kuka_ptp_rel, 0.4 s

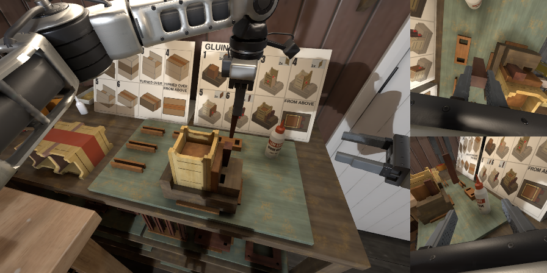R joints 13 40 4 101 108 -69 121, 474 -223 145, 41 89 -20, 91 -42 0, 75. L joints 101 13 -87 73 99 -98 -29, 496 30 198, 0 0 -100, -100 0 0, 23. Torso joints 430. Base. Head 14 42. Camera 121 20 430, 72 18 -67, 24 -97 0

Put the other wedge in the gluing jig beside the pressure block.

L: PTP_REL {A1 0.46, A2 -0.13, A3 1.65, A4 8.33, A5 1.35, A6 -0.37, A7 8.78}
L: GRIP(0.0)
